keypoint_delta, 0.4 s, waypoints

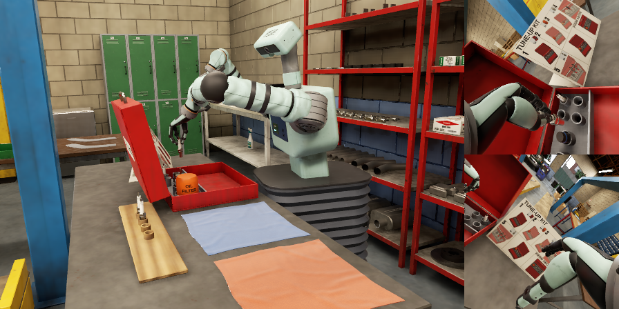R -149 113 1756, 0 100 0, -98 0 -18, 81, tips 13 -10 103, 18 89 104, 3 90 105. L -210 262 1399, 1 100 -1, 95 -1 -30, 0, tips 13 -32 104, 18 -41 104, 3 -48 106. Base. Camera 448, -1 22 97, 100 3 0

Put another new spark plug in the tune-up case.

R500500500500500500500500500 L476525560497501502497500502t497491497i500502499m501510495 B500500500
